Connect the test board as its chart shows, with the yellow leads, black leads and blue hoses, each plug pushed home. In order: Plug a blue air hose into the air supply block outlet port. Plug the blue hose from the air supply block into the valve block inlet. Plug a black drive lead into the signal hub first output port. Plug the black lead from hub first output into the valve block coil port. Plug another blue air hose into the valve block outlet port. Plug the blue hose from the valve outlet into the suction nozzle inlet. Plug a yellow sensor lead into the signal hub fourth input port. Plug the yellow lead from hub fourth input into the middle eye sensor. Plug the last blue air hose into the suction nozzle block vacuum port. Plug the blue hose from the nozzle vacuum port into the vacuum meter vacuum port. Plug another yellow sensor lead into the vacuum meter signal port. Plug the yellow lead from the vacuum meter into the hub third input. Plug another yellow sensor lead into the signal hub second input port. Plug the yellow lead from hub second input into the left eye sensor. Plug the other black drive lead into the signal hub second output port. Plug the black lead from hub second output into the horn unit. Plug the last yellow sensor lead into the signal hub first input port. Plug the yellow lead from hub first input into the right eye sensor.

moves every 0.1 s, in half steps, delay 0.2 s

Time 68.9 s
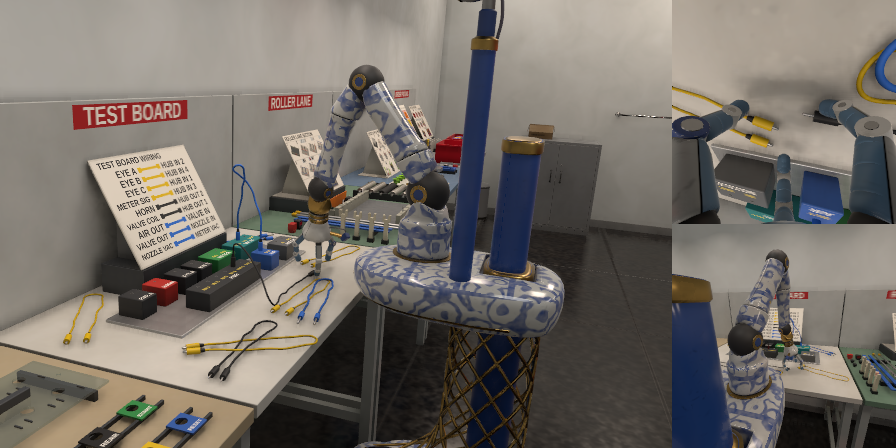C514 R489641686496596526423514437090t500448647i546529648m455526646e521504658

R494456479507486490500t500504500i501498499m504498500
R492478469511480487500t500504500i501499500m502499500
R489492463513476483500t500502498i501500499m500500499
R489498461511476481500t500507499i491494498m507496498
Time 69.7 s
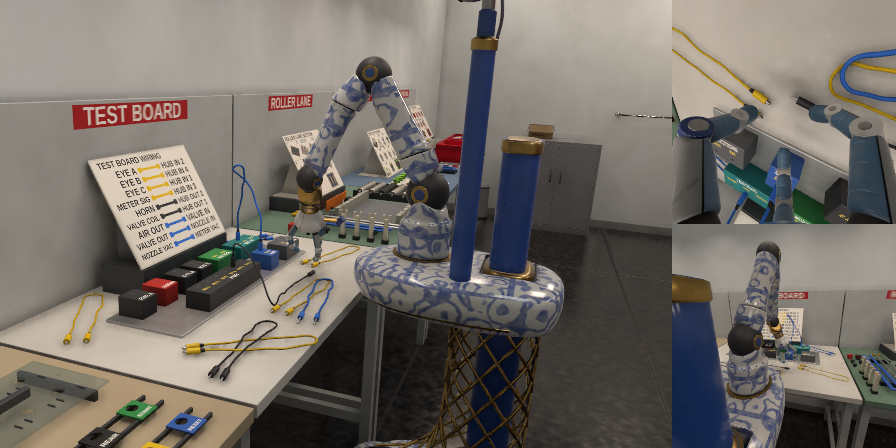C514 R486629676504592538445534424063t500459645i534519645m466520645e522500650

R493500463510478479500t500510492i492495492m503498494
R493502465508480481500i497498497m503498498
R494500475507484485500t500504499i496498500m504498500
R497500484505490490500t500503500
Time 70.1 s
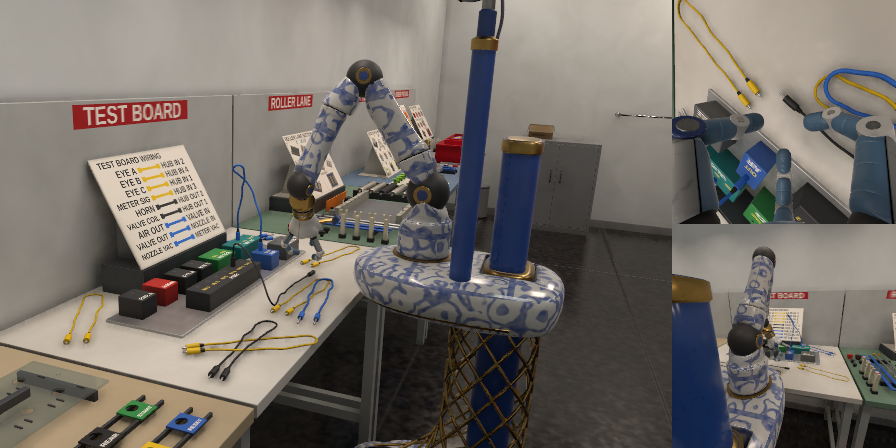C514 R484629666511587548470549418044t500470633i526515633m474515633e514504645

Rt500496503i494497498m505497498
R500500498500500498500t500495501i498499500m501499500
Rt500502499
hold
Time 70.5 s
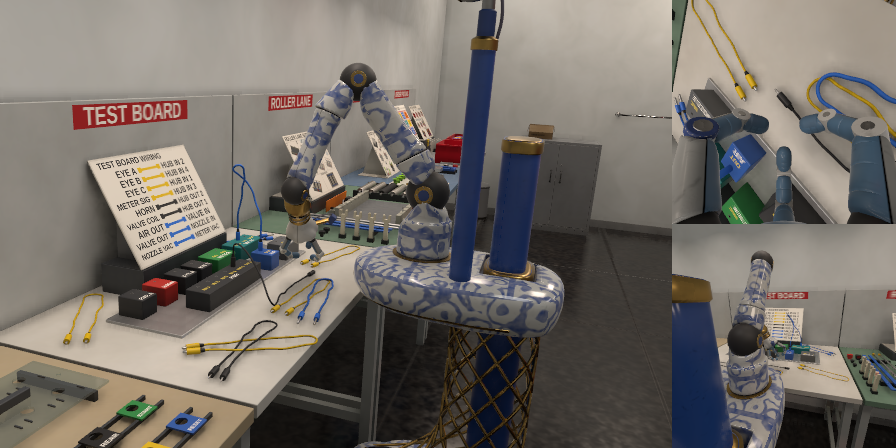C514 R483629664513585551478553418037t500471634i522513632m478513632e512505644

R502504502i498499500m502499500
R505524512500502500500t500505500i496498500m504498500
R508546523500506500500t500504500
R508556527500508500500t500504500i496498500m504498500
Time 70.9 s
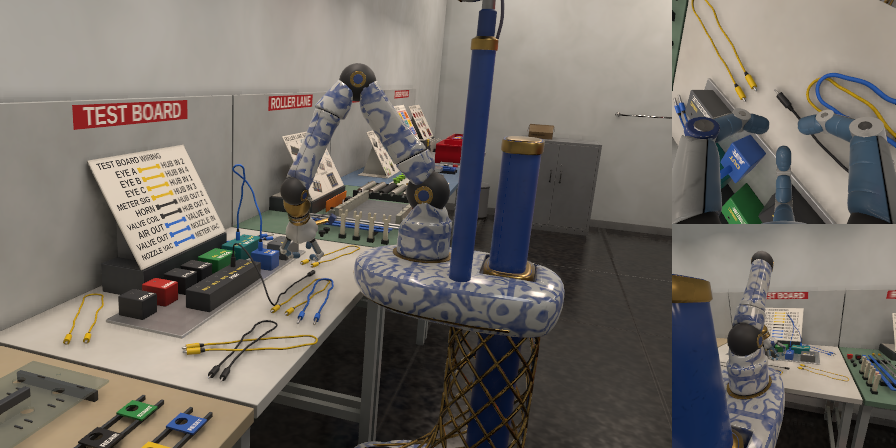C514 R484630664514585551478553418034t500474633i521512633m478512632e510506644

R508556523500506502500t500500499i498499499m502499499e464538521
R509544517500504502500t500504497i493496496m507496496
R507532513500504500500t500500499i499499499m502499499
R505526510t500504498i494496497m506497497
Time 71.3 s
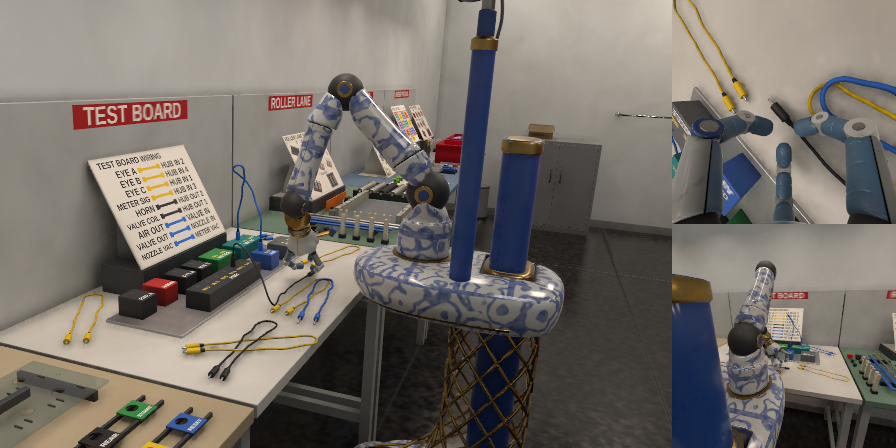C514 R486642669517585550474553419026t500478632i517510632m482510632e503514648

R503522508t500500502i504502502m497502502
R502518506t500500502
R502512504i505503503
R502510504i505504504
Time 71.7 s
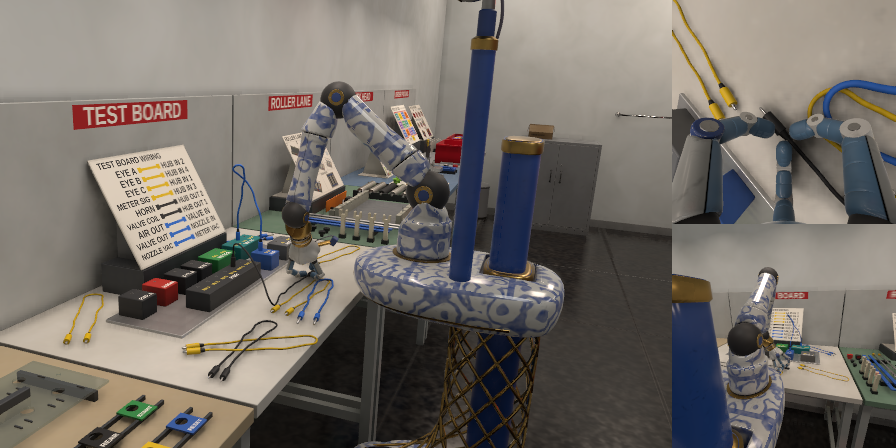C514 R487647671517585550473553420018t500481631i513507630m486508630e500518650

Ri502502504m500501503
Ri499501503m502500502
hold
Ri498500502m503499501
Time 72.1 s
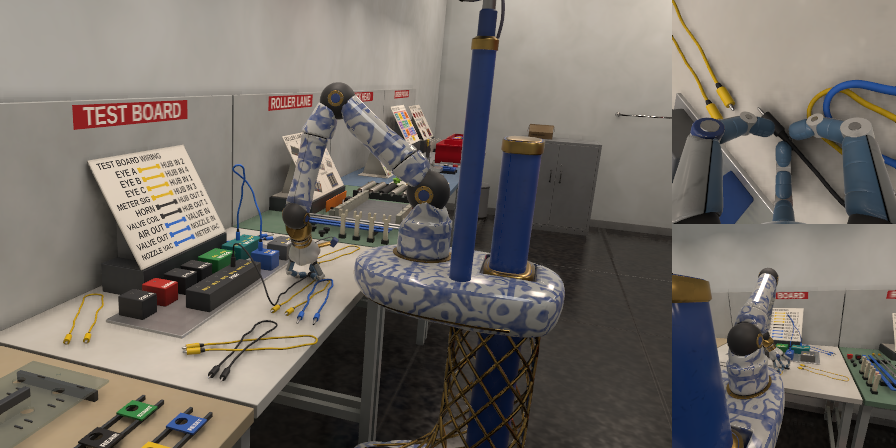C514 R487647671517585550473553420019t500480632i514507630m486508631e500518650

Ri497500502m504499501
Rm500502501
Rt500501500i497500501
Ri496500501
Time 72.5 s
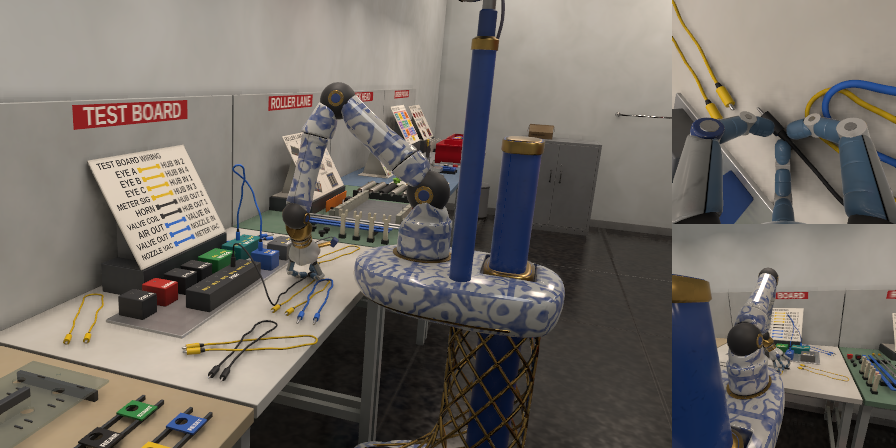C514 R487648671517585550472553420016t500479632i512505631m487506632e500518650

hold
Ri497500502m499502501
Ri496500502
Ri496500501
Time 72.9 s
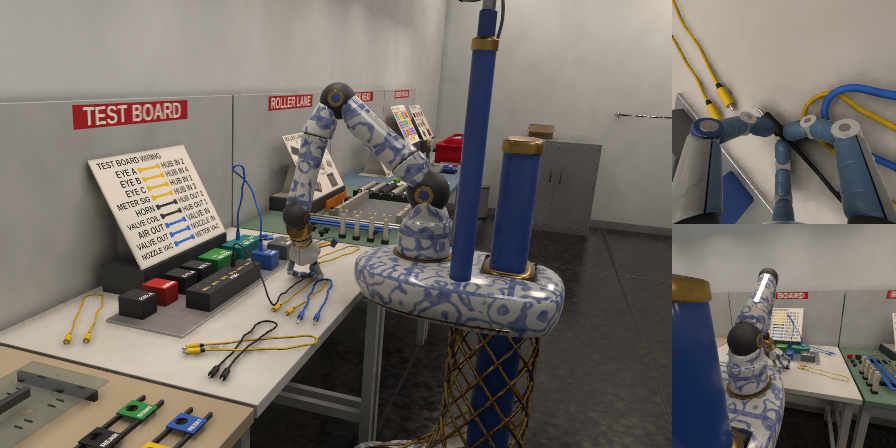C514 R487648671517585550472553420013t500480632i508502631m487506632e500518650

R500508504t500503499i497500498m503500499
R500500504t500505499i495500497m505499498
R500490504
R500474504t500504499i495499497m505498498
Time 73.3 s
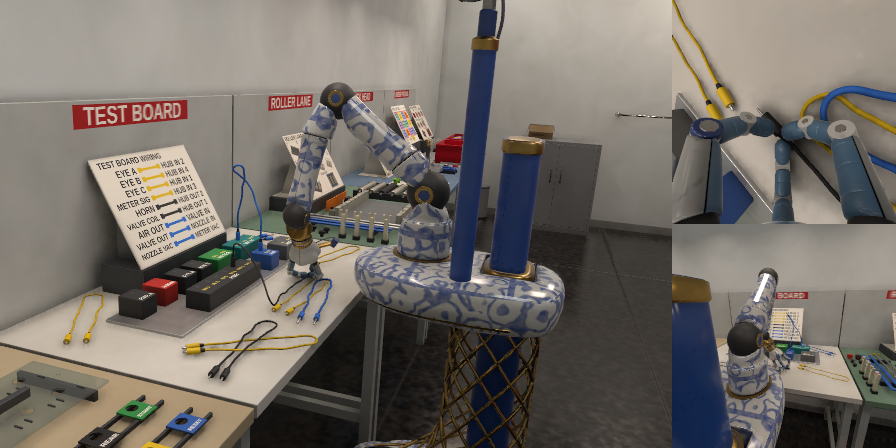C514 R487648671517585550472553420012t500480632i507502632m487506632e500518649

R500458502t500503499i494498496m506498497
R502452500t500503499i493497496m506497497
R500456500t500503499i492497495m507497497
R500472500t500503499i491496494m508496496
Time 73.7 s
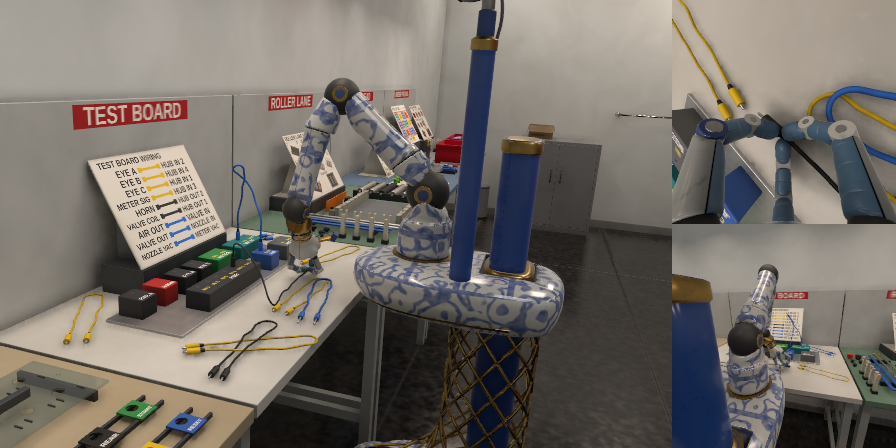C514 R487642672517585550473553420008t500485631i507502632m488506631e504514649

Rt500504499i490496493m509496495
Rt500504498i489496492m510496494
Rt500504498i488496491m511496493
R500496500500502502500i487496491m512496493
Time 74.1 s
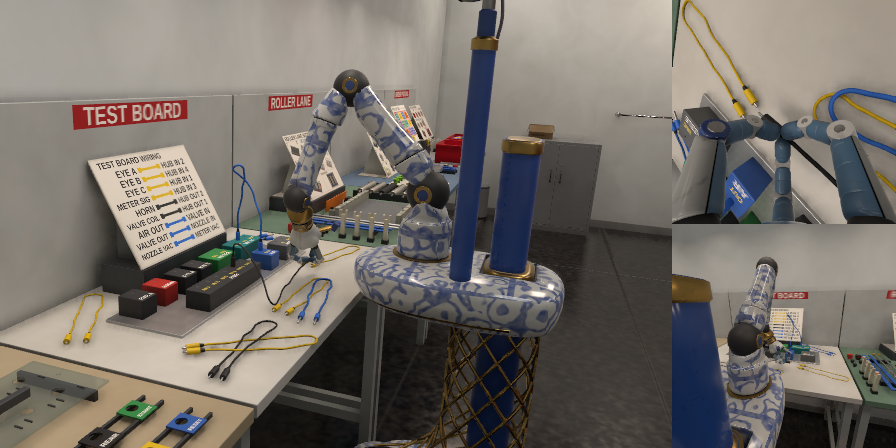C514 R487636672517585550473553420004t500488630i507500633m489504632e508509648

R498476498494514506500t500504498i486495490m513496492
R498454496489526511500t500505498i485495489m513495491
R498444498487532513500t500506497i484494488m514495490
R498442498487532513500i483494487m515494490
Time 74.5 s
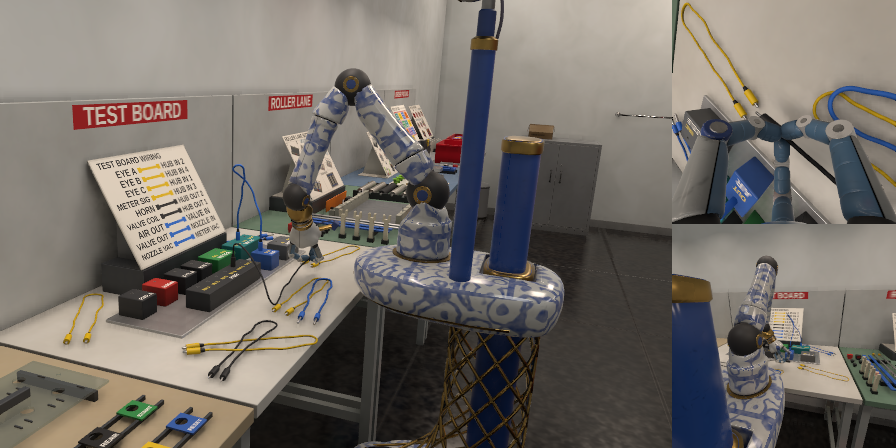C514 R487632671518587546465550421004t500489629i507500633m489504632e514505649

R498444498487532511500t500507496i483493486m516494489
R498446496487534509500i482493485m517493488
R496444496485534509500t500508495i481492484m517493487
R496444494485534507500t500509495i480492483m518492486
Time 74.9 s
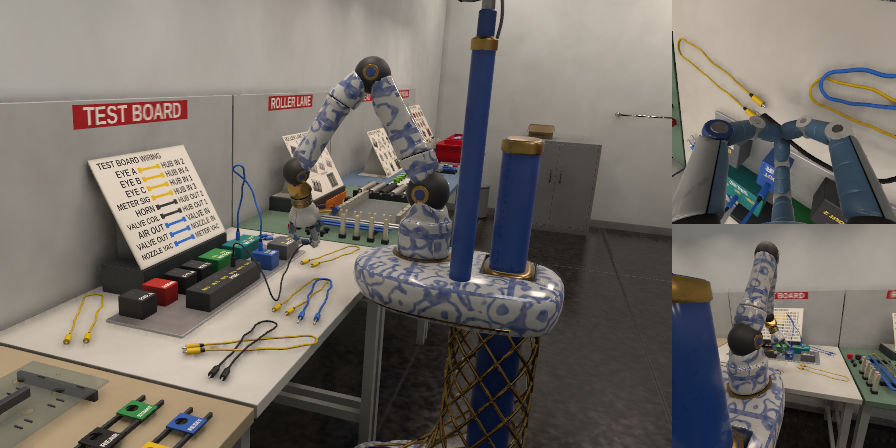C514 R486620670519592534442538428003t500489630i507500634m489503633e525498648

R494446494488534505500
R490450493490534505500t500510494i479491481m519492484
R484460495493534508500
R476470494499534510500
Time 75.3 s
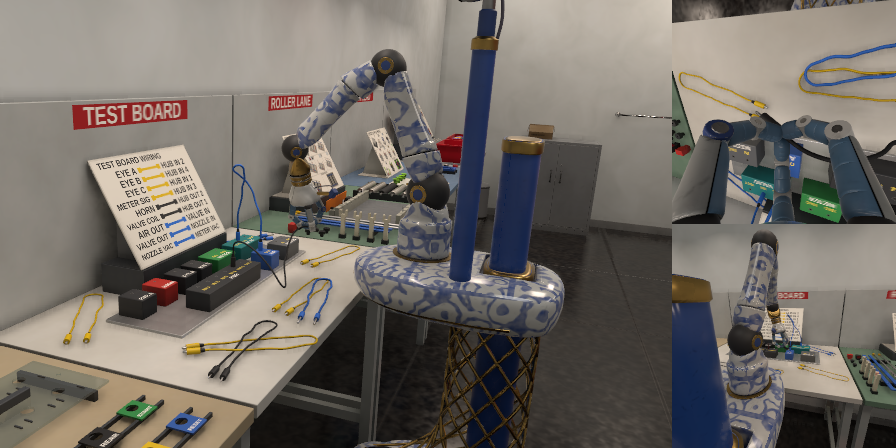C514 R485608667520596519423528442003t500490630i506501634m489503633e533494647

R466482493503534510500
R460492493507532513500
R458498493509532515500
R458498493509532515500
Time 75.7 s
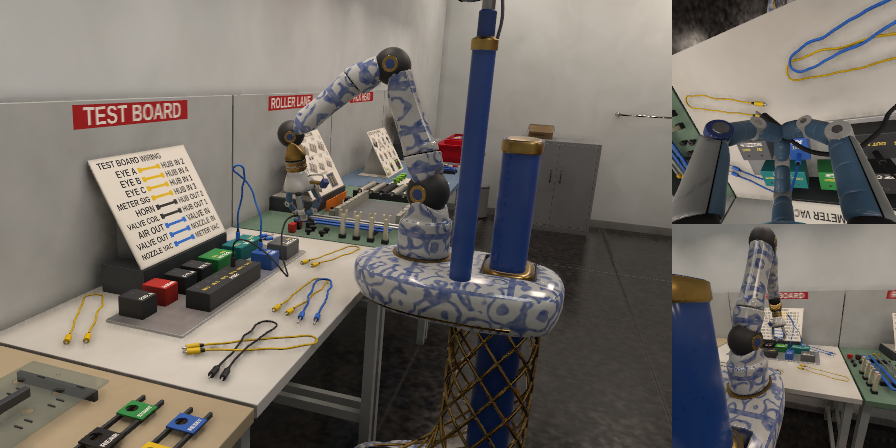C514 R479602666517597515409521465002t500490630i506501634m489503633e533494646

R454498493509530517500
R452498492509530517500
R455498491507532517500
R455498489507532519500
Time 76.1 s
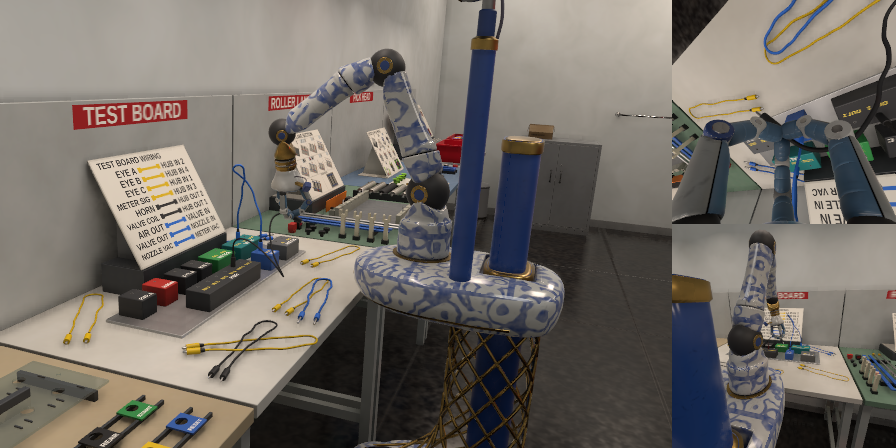C514 R469602664510598519401512489002t500490630i506501634m489503633e528496645

R455498489507532519500
R455500491505532518500
R453498490505530518500
R455498491505530518500
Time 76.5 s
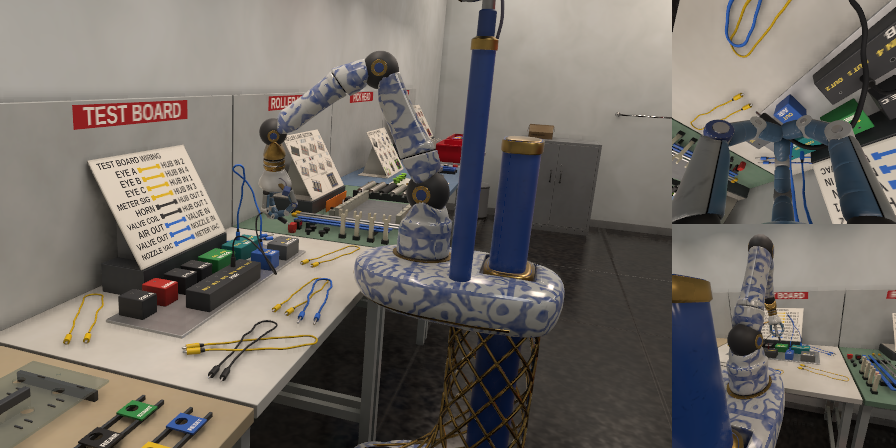C514 R458602661502598522401499515002t500490630i506501634m489503633e524497643

R455498491505532518500
R455496491504532520500e482510495
R455496491502530520500
R452496492500530520500
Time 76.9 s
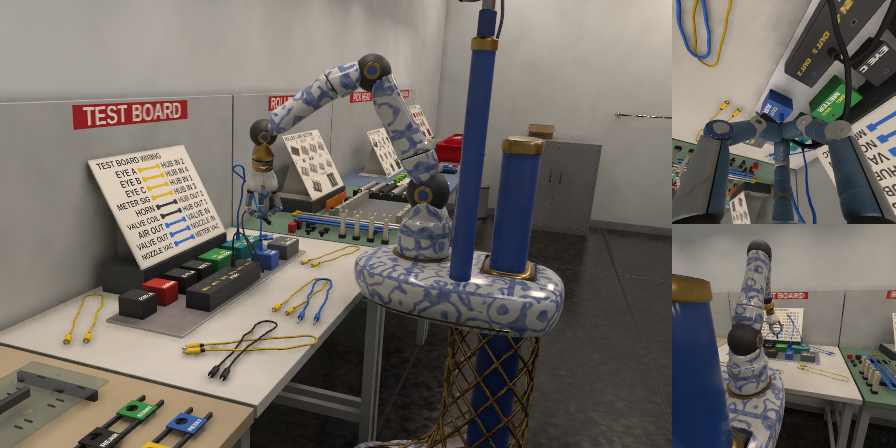C514 R447602659495596526409485538002t500490630i506501634m490503633e520500641

R452500492500530520500
R454502495500530520500
R456498493500530520500
R456498495500530520500
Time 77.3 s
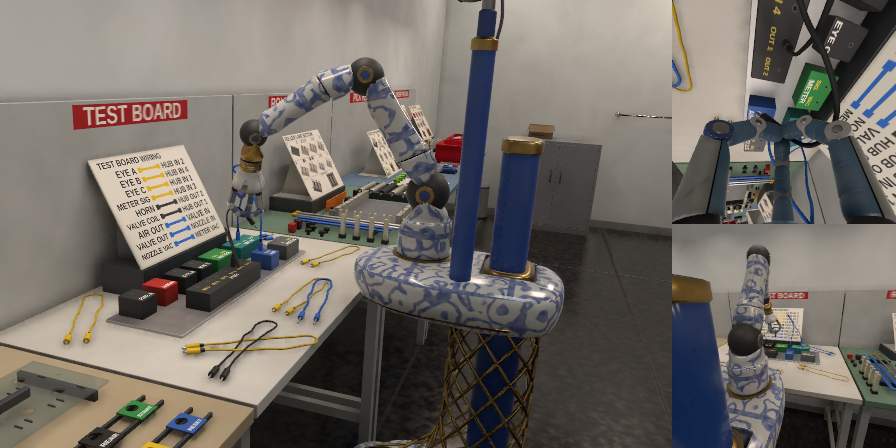C514 R436602657487595529424472558002t500490630i507501634m490503633e515502639

R459502507502530520500
R464506523507528519500t500510493i478491480m520491483
R472510546511528515500
R481516567515528511500
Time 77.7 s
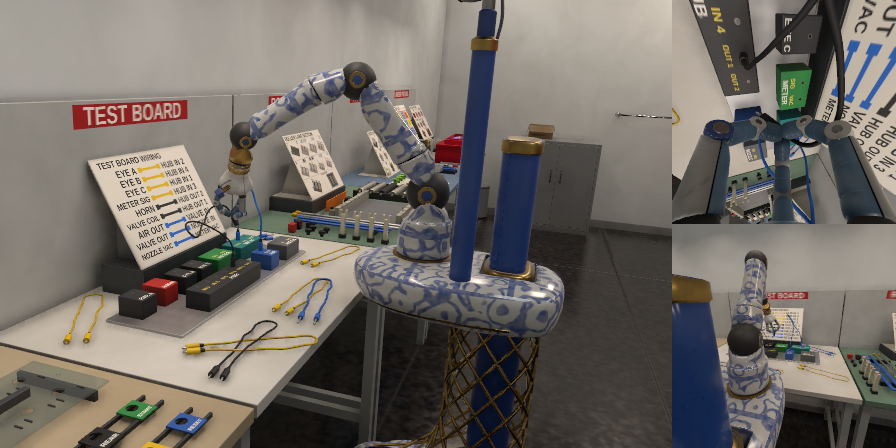C514 R426602658481592534444461574002t500490630i506501634m490503633e509506636

R486520583519528509500
R489522595523526510500
R491524598525524510500
R493526594523524510500
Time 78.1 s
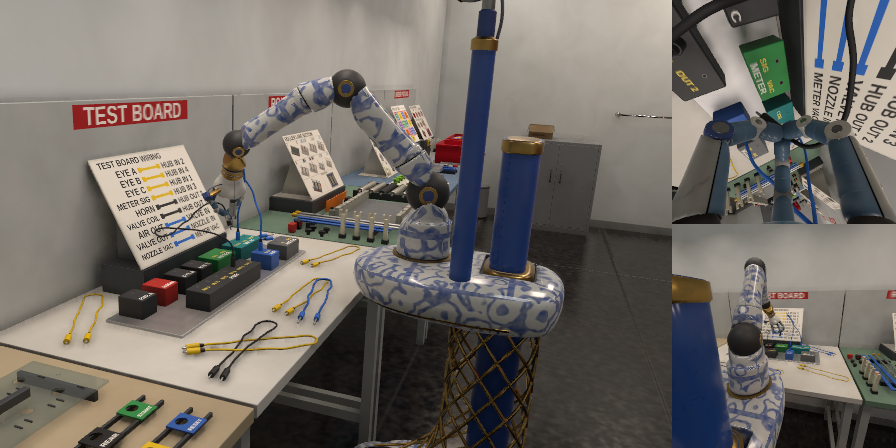C514 R422606675483586549465448578002t500490630i507501634m490503633e502512635

R496532582521520510500
R497540570517516507500
R498542550514510505500
R499540534510506505500e478532502
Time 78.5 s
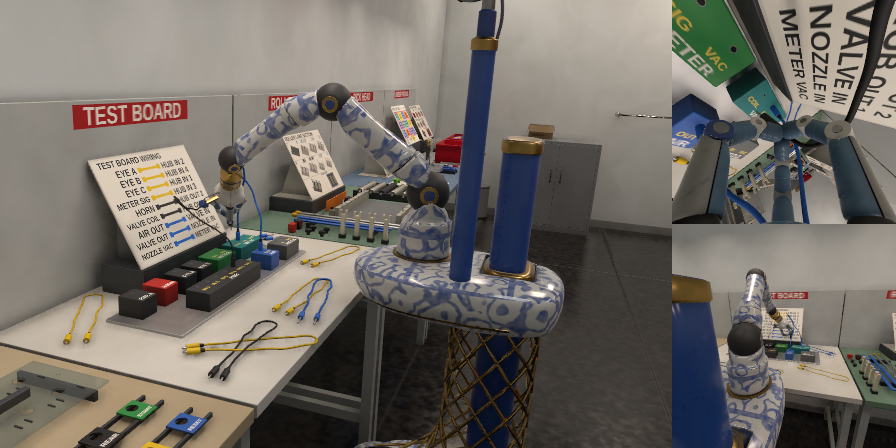C514 R420612695487576564482435573002t500490630i507501634m490503633e493522635

R500532520506504504500
R501522512
R502510504502500500500
hold
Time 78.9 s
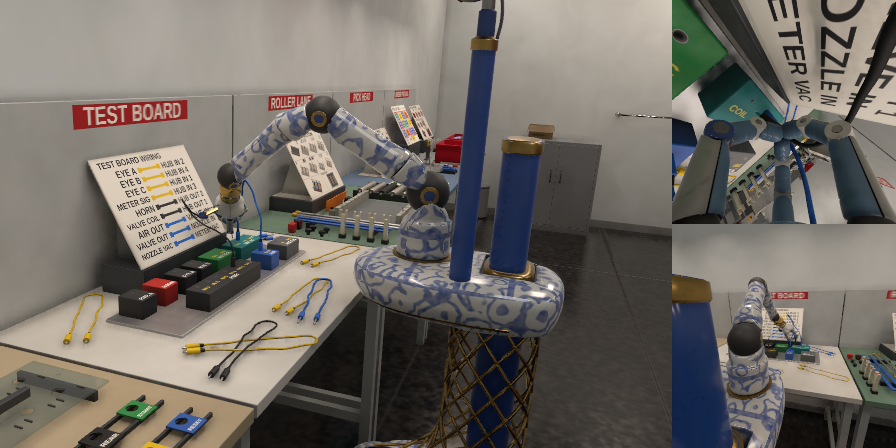C514 R420620702488571569488430570002t500490630i507501634m490503633e490527636

hold
hold
hold
R493506491
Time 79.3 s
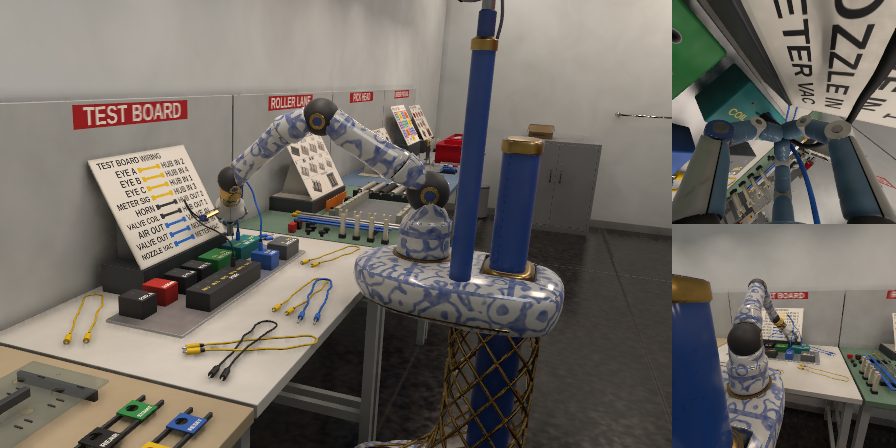C514 R420621702488571569487430570002t500490630i507501634m490503633e489528635

R487514487
R492514493
R502508504
R505504508
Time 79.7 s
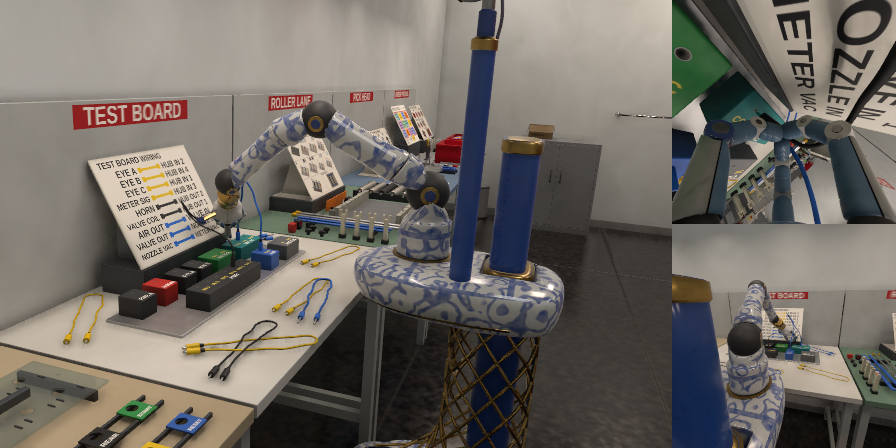C514 R418623700488571569487430570002t500490630i507501634m490503633e488530635

R505506508
R504508506
R504508502498500500500
R506504498492500499500
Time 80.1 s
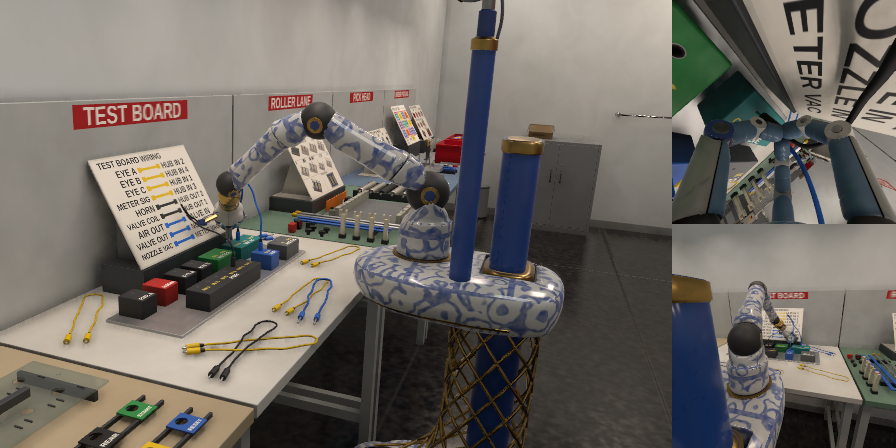C514 R419624702488571569488429570002t500490630i506501634m490503633e488530635

R508502495484500497500
R511502493480500494500i478490480
R511502491480500496500
R505502492486500497500
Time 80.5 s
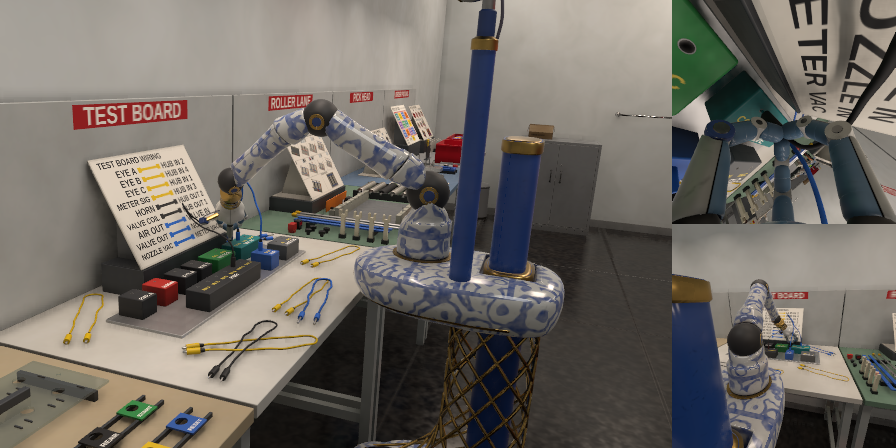C514 R420625701489577562486437576002t500491630i506501634m489503633e490528640

R502502498t500510493
hold
hold
hold
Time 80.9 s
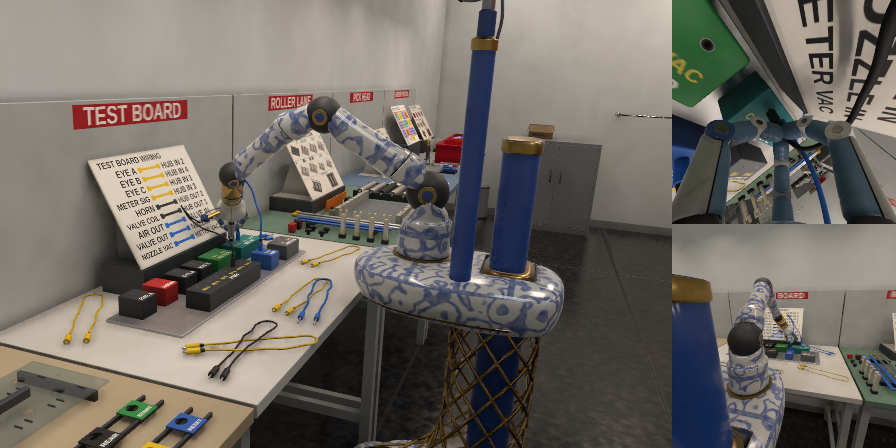C514 R421625700490581558486441580002t500491631i506502634m489502633e491527642

R500502500500500500500
R500504500496500500500
R502510500486500497500
R502514500484500497500
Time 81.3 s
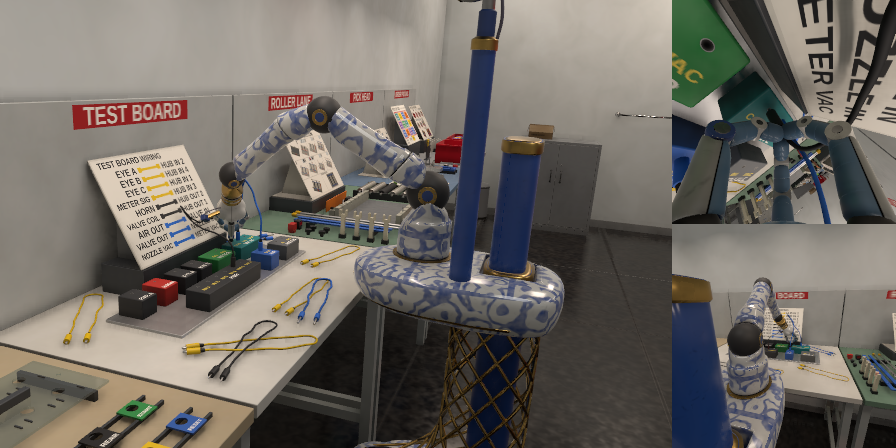C514 R421625699490582557486442580002t500491631i506502634m489502633e491527643

R500520500488500497500i478489480
R500524500492500497500m521491483
R502528498
R502528498
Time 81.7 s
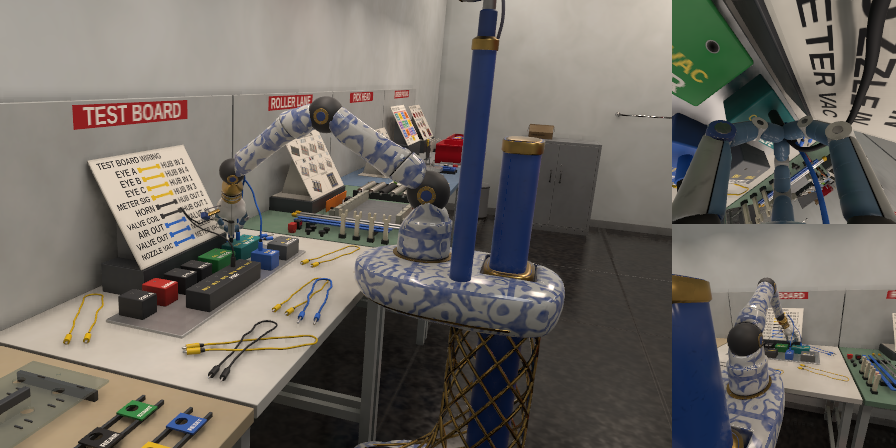C514 R421626699491586550485449585002t500492631i506503635m489503633e492527648

R502530498
R502532498
hold
hold
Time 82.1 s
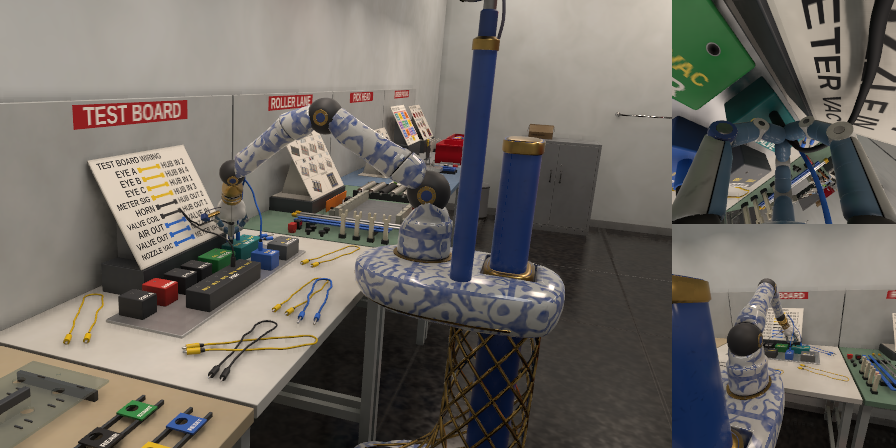C514 R421627699491586550485449585002t500493630i507504634m489505633e491528648

hold
R502518500
R502508500t500507495m521489484
R502506500t500504497i483490486m516492489
R502504498t500499500i494497493m508497495
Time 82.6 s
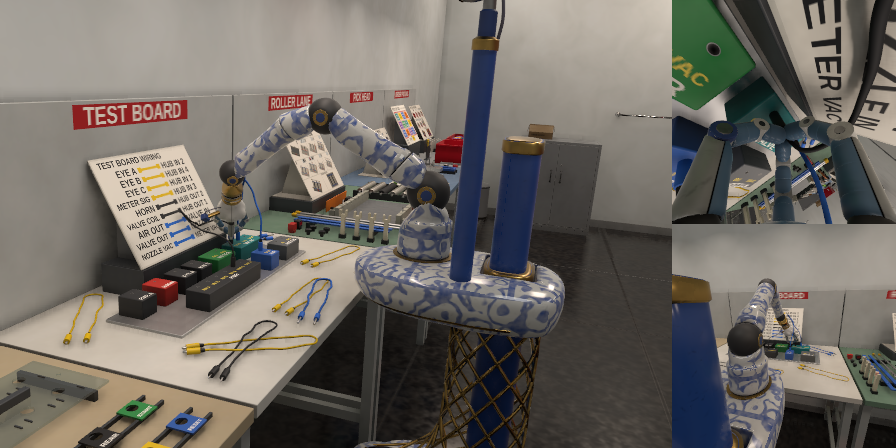C514 R421627699491586550485450585001t500493630i507504635m489504633e492528648

Rt500490503i507504498m497504499
Rt500488503i510507498m493506499
Rt500490502i511507498m492506500
Ri509506499
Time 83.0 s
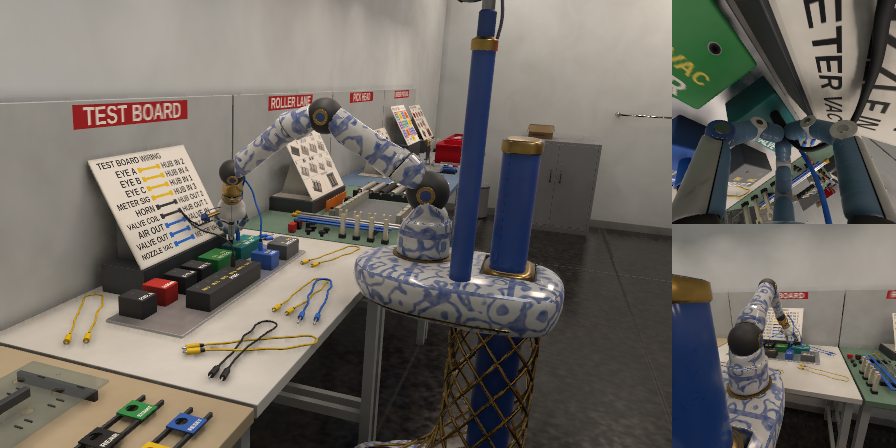C514 R421628699491587549485450585011t500486632i511506633m488507632e492528648

Ri507504500m498501501
Rt500498500i506504500m499501500
R500492500t500495500i507504500m496502500
R502482496t500495500i506504500
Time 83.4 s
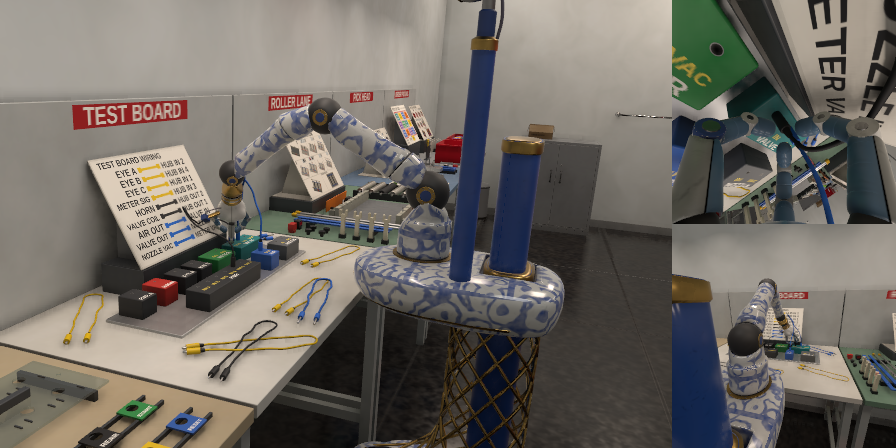C514 R421628699491587549485450585026t500481633i520512632m483510633e492528648

R503466490
R503450484t500497500i504502501m497501500
R504442474t500492500i508504500m493504500
R507444466t500496500i504502501m497502500
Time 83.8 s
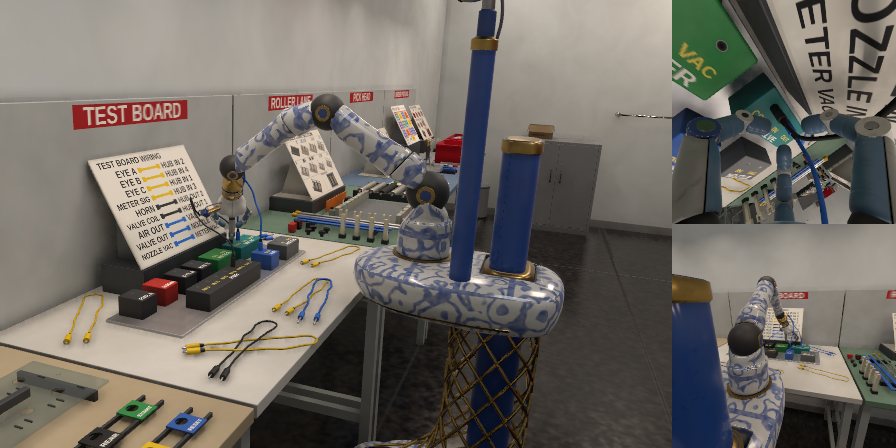C514 R422620697491587549485450585036t500476633i525515632m479512633e494523646

R507446462t500493501i508504502m494504502
R509448461500500498500t500498501i502501501m498501500
R515454457499494492500t500495504i503502506m494504505
R522464454499488486500i498499502m497502502e523474492
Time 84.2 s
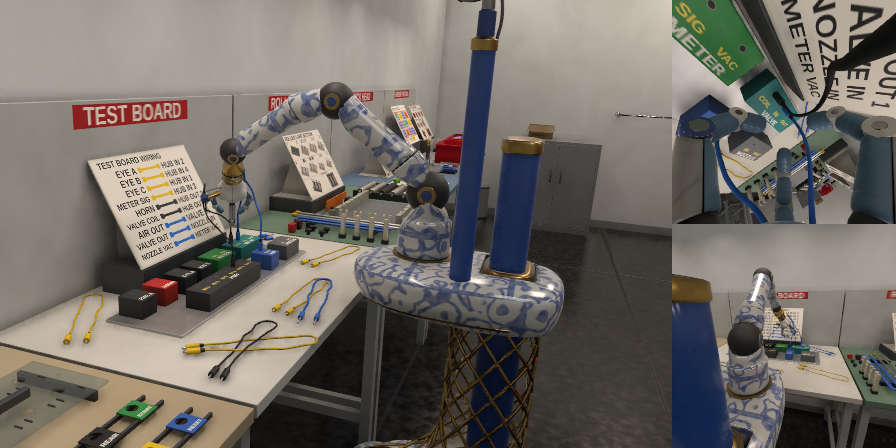C514 R423608689491587549484450585050t500469633i532518633m473516634e500515642

R532476446499482482500t500494506i502502508m492505509
R541484441500476478500t500495505i499499501m496502503
R545486437498474474500i501501504m496502504
R545488441496474474500t500501498i499499499m501499498
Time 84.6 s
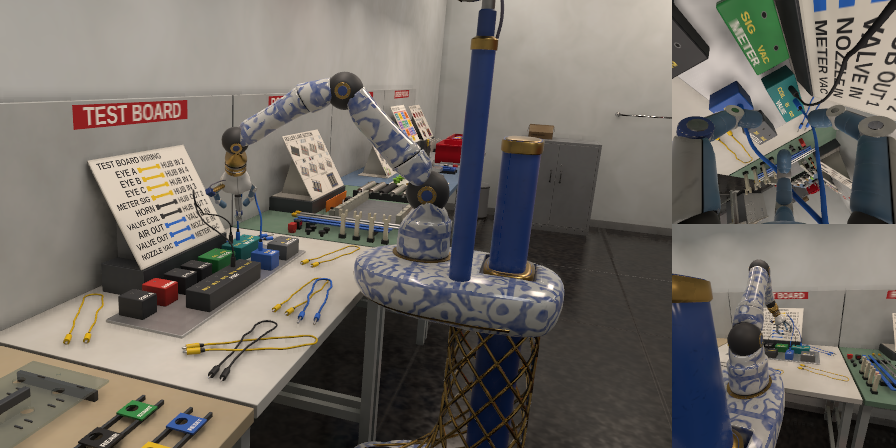C514 R431602677495588548466453582060t500463639i533519639m466520640e505509639

R546492451496474476500t500502498
R551494466496474476500t500502497i498499497m503498497
R554496482496474474500t500503498i497498500m503498500
R558500496496474474500t500500499i498499498m502499498
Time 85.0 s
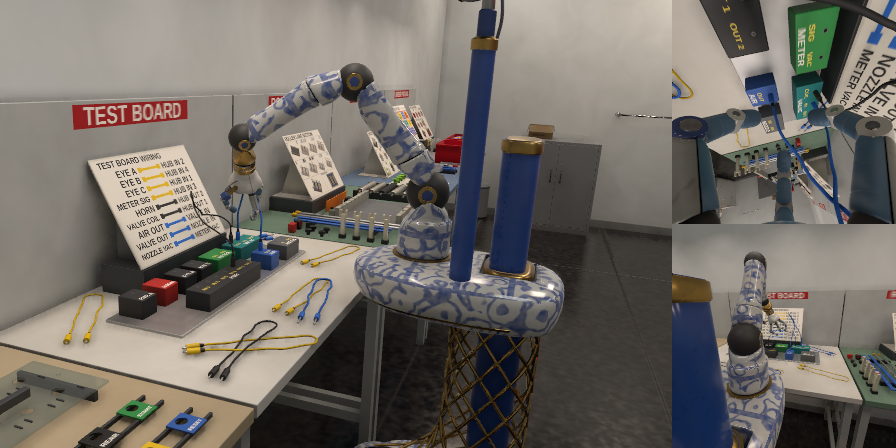C514 R441600666502589546442464573057t500464638i532518638m468518638e512504636

R558502504494474475500t500502499i497498499m503498499
R558502506494474475500t500505500i491495496m509495496
R558502506494474475500t500501499i499499497m501499497
R556500504492472475500t500501499i500500499m500500499
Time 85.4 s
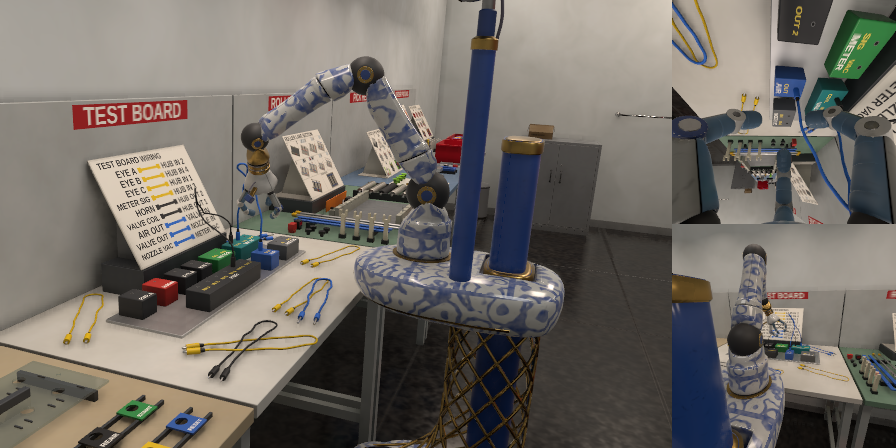C514 R455600666509589544423478560049t500467637i528516637m472516637e518500637

R556500506492474477500t500504497i495497495m505497495
R556500508492474477500t500500498i500501498m499501498
R553500510492474477500t500500499i501501500m499501500
R549500516492474477500t500499498i502501500m498501500
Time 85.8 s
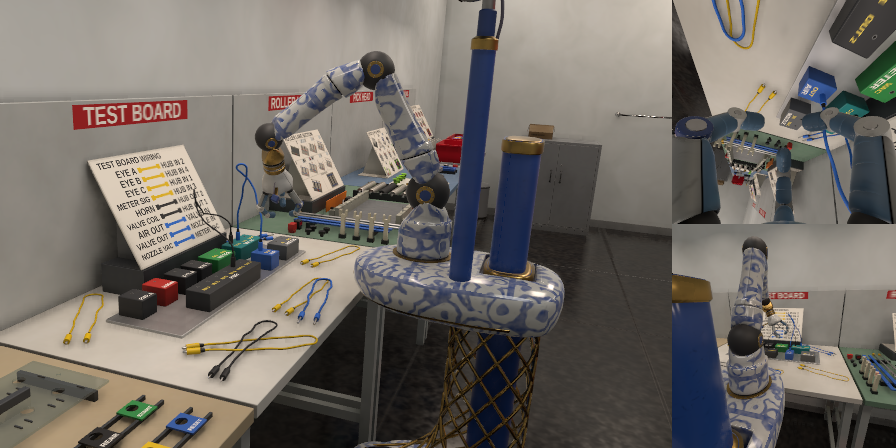C514 R468600667515590541409496542041t500470634i524514632m476514632e524496638

R536504529492474477500t500500499i498499499m502499499
R523508544490474477500t500503498i493496496m507496496
R512510557490474477500t500499500i499500500m501500500
R507510565490474477500t500503498i496498498m504497498
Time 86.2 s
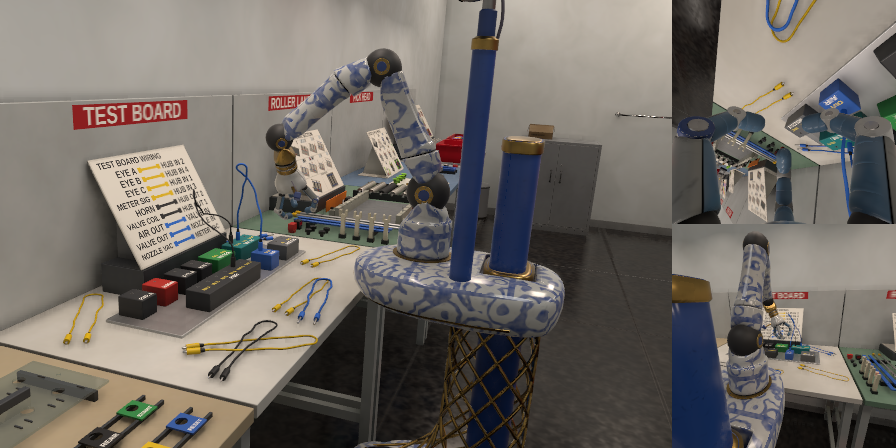C514 R477601674522590539404514522042t500469633i524514632m476514632e527496641

R505512567490474479500t500499500i503501502m498501502
R503512566490472479500i499499500m501499500
R503510566488472479500t500502501i502501502m498501502
R505510567487474481500t500501501m499501501
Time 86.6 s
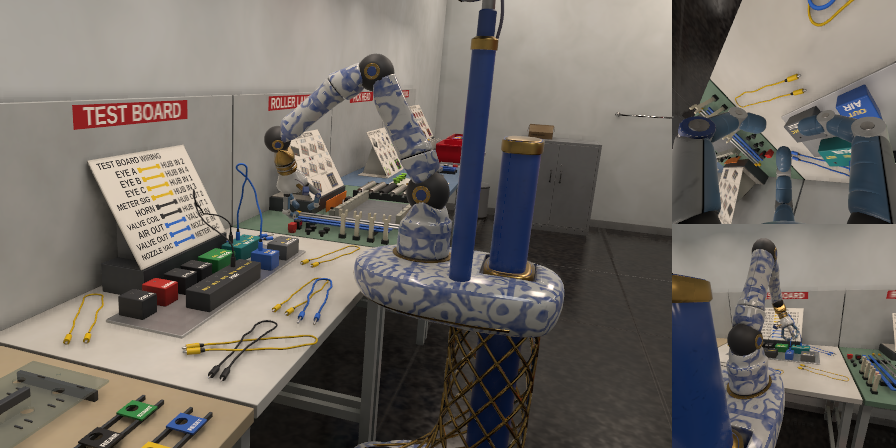C514 R478603688530588536405532500039t500470632i523513632m477513632e522500649

R507512569487474481500t500503500e489524545
R507512567487472481500t500502500i499500500
R505512567487472481500i499500500
R505512565487474481500m501500500
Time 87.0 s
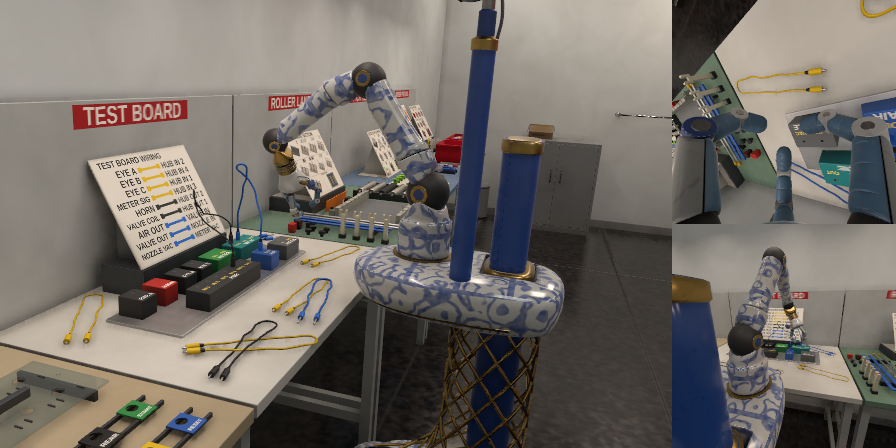C514 R480605702535587533412543480039t500472633i524514633m477514633e520504656

R503512564487476483500t500502499i497498498m504498498
R504512558487476485500t500501500i500499500m501499500
R505510542491482487500
R502506526495490492500
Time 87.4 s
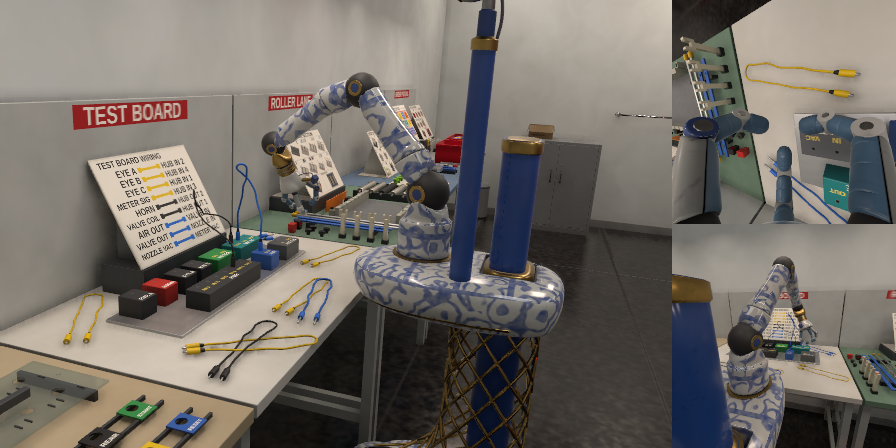C514 R481608718542585531427552456035t500474632i522513632m479513632e516512667

R501502514498494498500
R500500504500498500500
hold
hold
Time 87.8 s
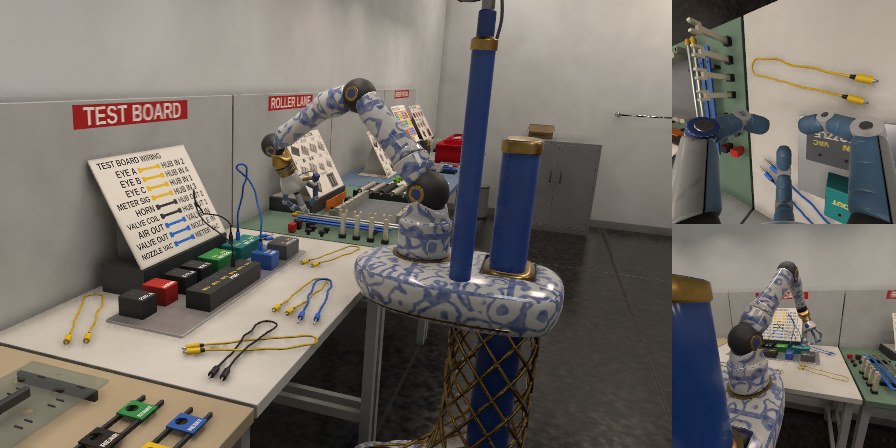C514 R482609722543585531431553451036t500474633i522513633m478513633e515514669

R500500500 B501499500
B505495500
B512489500
B520482499
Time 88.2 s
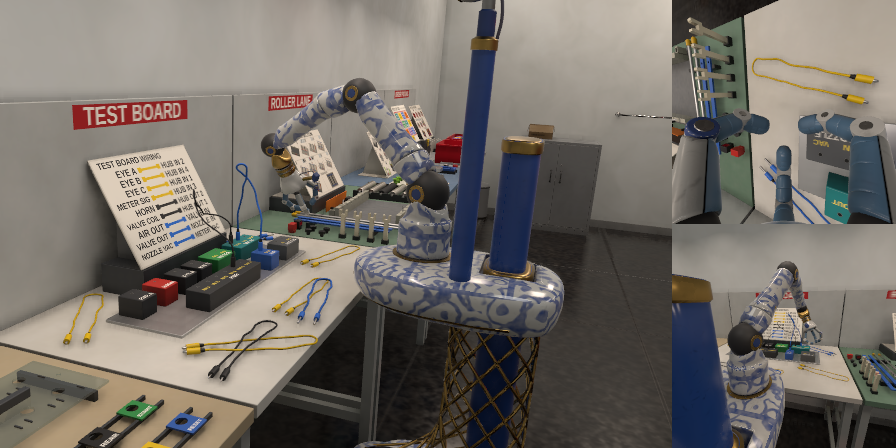C514 R481608723543585531431553451036t500474633i522513633m478513633e514514671

B527475499
B533470499
B536466499
B537465499
